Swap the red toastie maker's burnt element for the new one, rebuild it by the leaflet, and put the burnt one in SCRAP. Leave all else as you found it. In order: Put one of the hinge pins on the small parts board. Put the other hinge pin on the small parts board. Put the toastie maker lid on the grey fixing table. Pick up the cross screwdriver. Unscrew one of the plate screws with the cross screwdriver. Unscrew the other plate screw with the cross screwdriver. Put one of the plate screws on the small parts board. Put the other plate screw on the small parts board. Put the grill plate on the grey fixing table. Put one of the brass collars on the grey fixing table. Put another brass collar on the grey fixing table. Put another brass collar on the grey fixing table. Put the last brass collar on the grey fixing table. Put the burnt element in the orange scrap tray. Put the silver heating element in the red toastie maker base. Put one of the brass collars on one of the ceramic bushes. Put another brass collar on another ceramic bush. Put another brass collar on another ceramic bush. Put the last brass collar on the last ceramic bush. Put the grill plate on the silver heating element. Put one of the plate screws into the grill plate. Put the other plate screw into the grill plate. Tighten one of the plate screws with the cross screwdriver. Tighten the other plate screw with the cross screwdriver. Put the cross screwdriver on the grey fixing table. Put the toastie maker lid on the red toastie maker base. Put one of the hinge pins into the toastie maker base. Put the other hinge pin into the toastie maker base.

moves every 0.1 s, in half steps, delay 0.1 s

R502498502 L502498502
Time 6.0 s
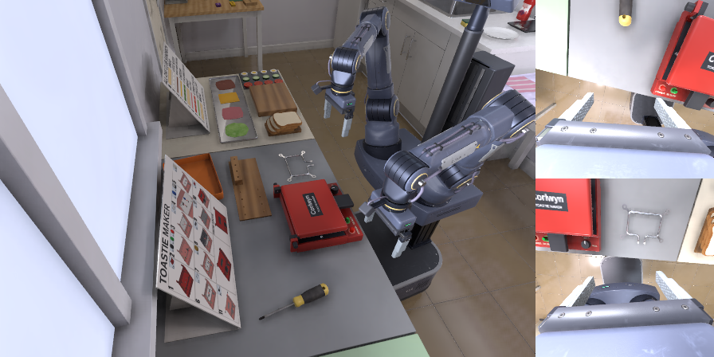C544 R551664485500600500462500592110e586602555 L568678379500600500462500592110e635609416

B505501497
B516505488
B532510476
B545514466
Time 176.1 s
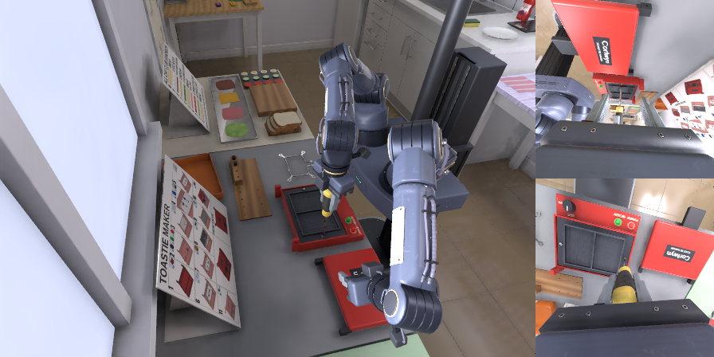C544 R535672401501600501560500420029e544605478 L544673349485571569402500478056e568603380

R501496504500478500500
R497496504500500498500
R501496504500510500500
R503496505
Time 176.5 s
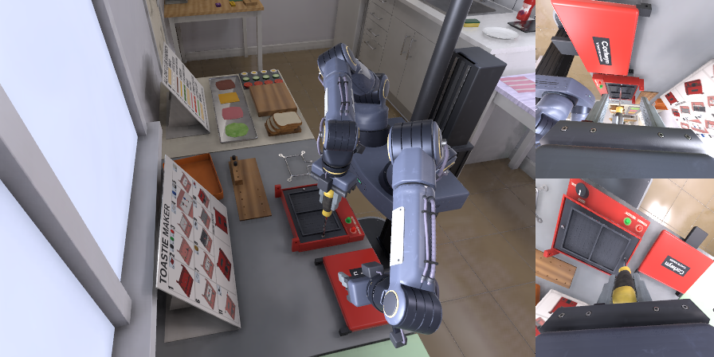C544 R535671401501600501570500428029e543605479 L544673349485571569402500478056e568603380

R503494505
R501492504
R502492502500502500500
hold
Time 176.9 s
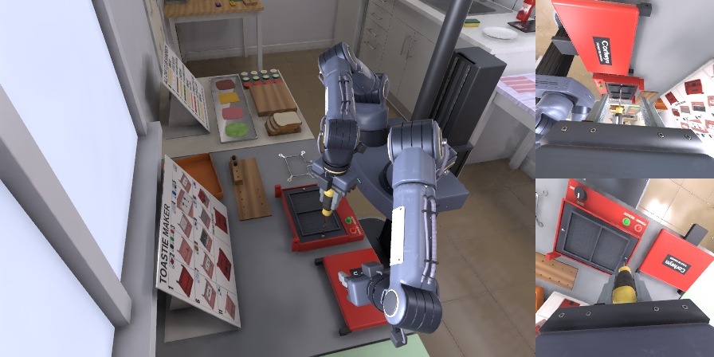C544 R535671401500600501568501427029e544605479 L544673349485571569402500478056e568603380

hold
hold
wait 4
R502498502500520500500
R504498503500556500500
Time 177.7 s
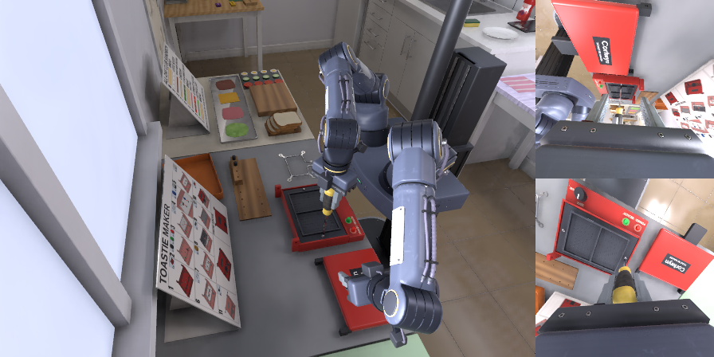C544 R535670401500600501564501423029e544605479 L544673349485571569402500478056e568603380

R502498502500586500500
R502498502500594500500
R502498502500596500500
R502498502500594500500
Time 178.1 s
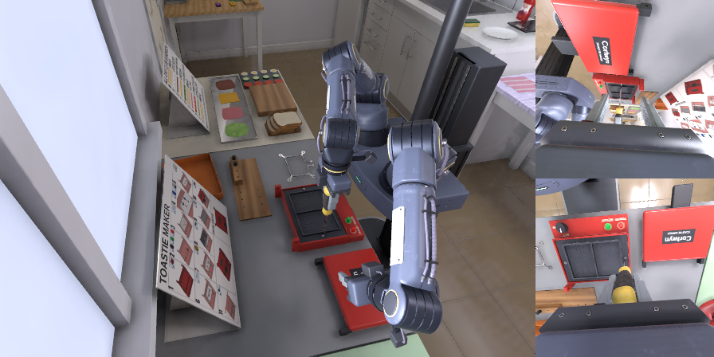C544 R535670401501600501506501400029e547603478 L544673349485571569402500478056e568603380

R502498502500594500500
R500498502500596500500
R502498502500596500500
R502498502500596500500
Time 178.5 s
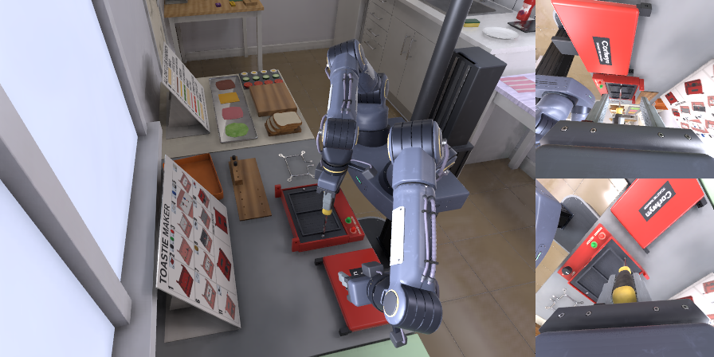C544 R535670401501600500442501419029e550601477 L544673349485571569402500478056e568603380

R504498503500596502500
R504498503500596502500
R501498504498594500500
R501498506498596500500
